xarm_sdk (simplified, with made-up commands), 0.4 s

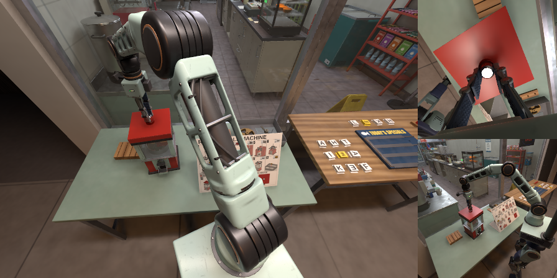R 604 135 358, 0 0 -100, 90 -43 0, 28. Base. Camera -8 104 824, 60 -26 -75, -40 -92 0
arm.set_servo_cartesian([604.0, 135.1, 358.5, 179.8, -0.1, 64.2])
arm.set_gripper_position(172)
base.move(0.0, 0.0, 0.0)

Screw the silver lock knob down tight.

arm.set_servo_cartesian([602.6, 136.8, 358.5, 179.8, -0.1, 62.2])
arm.set_gripper_position(0)
base.move(0.1, -0.1, 0.0)
